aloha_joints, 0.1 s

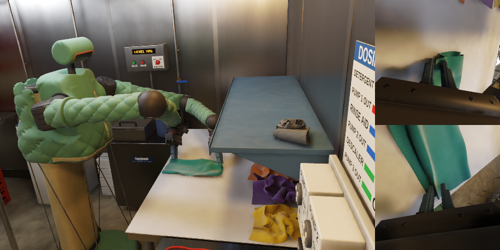R joints 99 7 -116 114 -92 100 -68, 567 44 928, 15 -57 -81, -16 -82 55, 16. L joints 66 39 -74 102 77 -56 50, 818 27 932, 23 -57 -79, -21 -82 53, 16. Torso joints 705. Base. Camera 1104 -1336 1646, -29 89 -34, 96 28 -8
[1.149, 0.684, -1.297, 1.783, 1.349, -0.977, 0.870, 0.14, 1.733, 0.130, -2.030, 1.997, -1.604, 1.739, -1.189, 0.14, 0.705, 0.000, 0.000, 0.000]

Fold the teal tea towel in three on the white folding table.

[1.151, 0.689, -1.294, 1.788, 1.353, -0.981, 0.870, 0.14, 1.735, 0.129, -2.026, 1.997, -1.599, 1.740, -1.192, 0.14, 0.706, 0.000, 0.000, 0.000]
